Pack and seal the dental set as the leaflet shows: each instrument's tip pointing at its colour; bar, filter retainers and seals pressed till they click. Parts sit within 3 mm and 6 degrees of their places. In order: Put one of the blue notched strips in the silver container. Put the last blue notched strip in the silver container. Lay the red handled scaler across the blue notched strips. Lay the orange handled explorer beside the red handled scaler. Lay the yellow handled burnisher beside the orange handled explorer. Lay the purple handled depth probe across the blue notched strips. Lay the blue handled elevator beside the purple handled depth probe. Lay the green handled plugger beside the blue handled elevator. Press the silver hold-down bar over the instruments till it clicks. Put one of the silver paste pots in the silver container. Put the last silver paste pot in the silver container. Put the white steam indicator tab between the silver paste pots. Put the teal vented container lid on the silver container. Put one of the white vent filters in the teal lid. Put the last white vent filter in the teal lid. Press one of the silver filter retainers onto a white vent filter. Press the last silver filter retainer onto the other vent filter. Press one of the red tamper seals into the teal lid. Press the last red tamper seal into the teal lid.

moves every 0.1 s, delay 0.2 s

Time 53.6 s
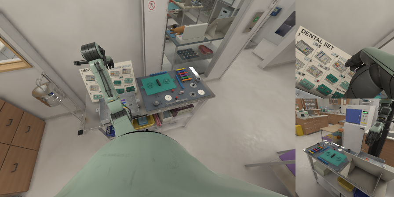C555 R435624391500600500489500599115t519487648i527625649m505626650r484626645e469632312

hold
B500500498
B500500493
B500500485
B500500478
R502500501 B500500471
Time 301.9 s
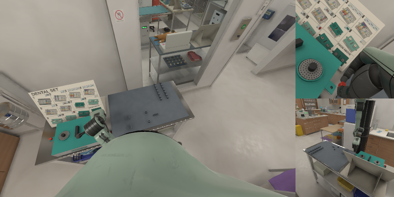C555 R422679327499600505458495591001t519541648i522570650m508554575r487551567e498663250

hold
hold
R500502500
R499504500499500500500t504517495r500501500
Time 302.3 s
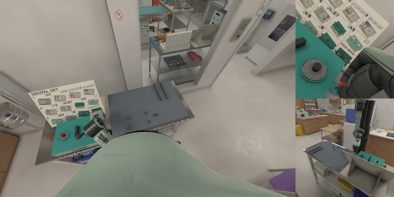C555 R420682327498600505458495591001t519541648i522570650m508554575r487551567e498663250

R499506500
R500506501
R500507500
R500507500
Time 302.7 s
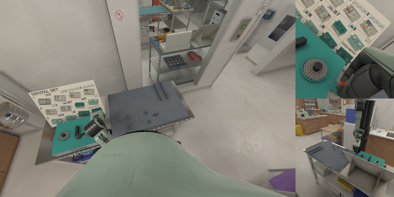C555 R420683327498600504458496591001t520541648i522570650m508554575r486552567e499663250

R500508500
R500507500
R500505500
hold
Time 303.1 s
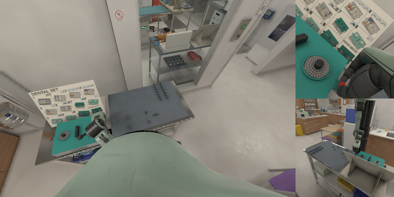C555 R420687327498600504458496591001t520541648i522570650m508554575r486552567e500663249

R501500500
R501497500
R500496500
hold
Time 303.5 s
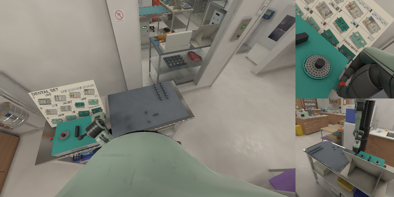C555 R420687327498600504458495591001t520541648i522570650m508554575r486552567e500663249

hold
R500498500t501509498i501492498
R500499500t500499500i500499500
R501498500i500501500
R501496500
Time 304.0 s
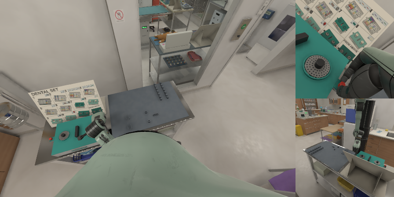C555 R420687327498600504458496591002t520541649i522570650m508554575r486552567e500663249

R500489500t500500499i500501499
R501480500t500499500
R505471499t500495500i499505500m500500502r500499503
R510464499t500492500i499509500m500499508r500498506
